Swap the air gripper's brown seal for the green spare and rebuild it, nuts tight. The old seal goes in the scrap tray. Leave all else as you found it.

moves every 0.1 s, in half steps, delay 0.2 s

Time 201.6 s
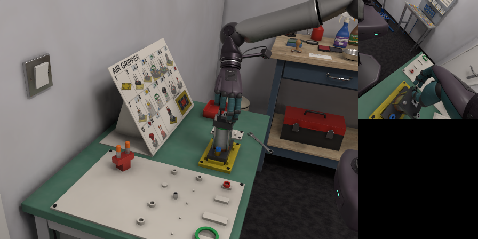C527 R546612469500600500492500400016t515531624i524562625m506562625r490541563l479539557e621527470

hold
hold
R504490499500518500500
R504482501500538502500
R506474501500574502500
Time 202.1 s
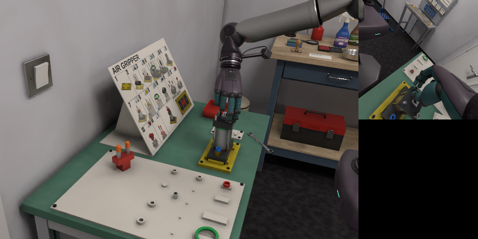C527 R546612469501600500490500401015t515532624i524561625m506562625r490540566l479539560e621527469

R506474499500606500500
R504480499500630500500
R502488498500638500500
R502496500500640502500
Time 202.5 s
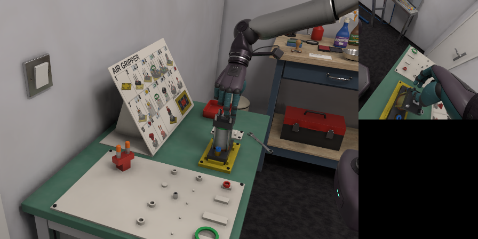C527 R547609469501600500444501417015t515532624i524561625m506562625r490540566l479539560e630520458

R504498502500636502500
R506498503500626502500
R504498501502612502500
R502498500502600502500
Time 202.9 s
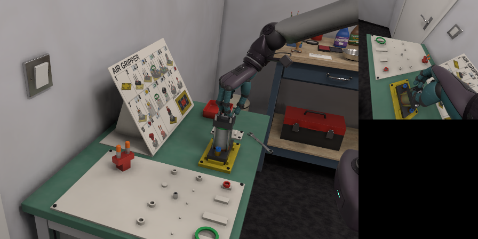C527 R547608469501600499403501477015t515532624i524561625m506562625r490540566l479539560e638515438

R500498498502586502500
R500498498502576502500
R500496498502572502500
R498498498500570502500
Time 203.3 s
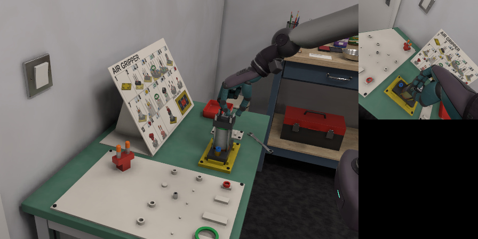C527 R547608469501600500404501528015t515532624i524561625m506562625r490540566l479539560e643515428

R498496500500570502500
R500498500500570502500
R500498502502570502500
R500498502502578500500
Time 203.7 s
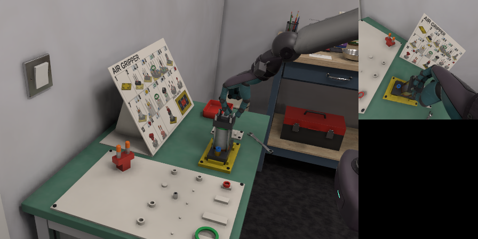C527 R547608468501600499421502561015t515532624i524561625m506562625r490540566l479539560e643515427

R498496504502588500500e465502572
R498496504502602500500
R497494506504616502500
R498494504504630502500
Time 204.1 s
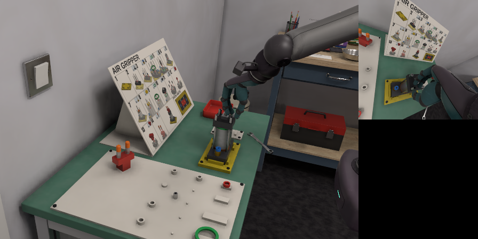C527 R547609468501600498456502590015t515532624i524561625m506562625r490540566l479539560e639515436

R499496504504638501500e376542603
R500502502502644498500
R502512500501646496500
R504520499501640496500
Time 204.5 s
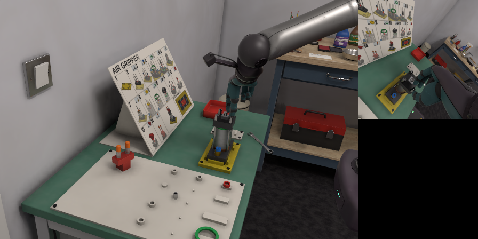C527 R546608469498600499527501596015t515532624i524561625m506562625r490540566l479539560e622520452

R504526499501624496500e405544520
R504526499501600496500e428530497
R502518498500564498500e455516488
Rt500503501i500496501m500495500
